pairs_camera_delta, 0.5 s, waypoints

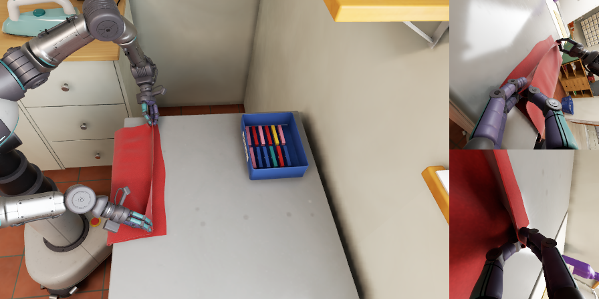R -189 189 773, 76 47 45, 63 -37 -68, 0, tips 0 -3 97, 8 0 98, -8 2 98. L -223 -84 963, 18 98 -10, -46 -1 -89, 0, tips 0 4 97, 8 -2 98, -8 -1 98. Camera 776, 6 -58 -81

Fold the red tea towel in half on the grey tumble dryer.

R: position x=+0 y=+0 z=+0 thumb thumb_x=+0 thumb_y=+18 thumb_z=-11 index index_x=+0 index_y=-15 index_z=-9 middle middle_x=+0 middle_y=-17 middle_z=-10 | L: thumb thumb_x=+0 thumb_y=-20 thumb_z=-12 index index_x=+0 index_y=+16 index_z=-10 middle middle_x=+0 middle_y=+16 middle_z=-9
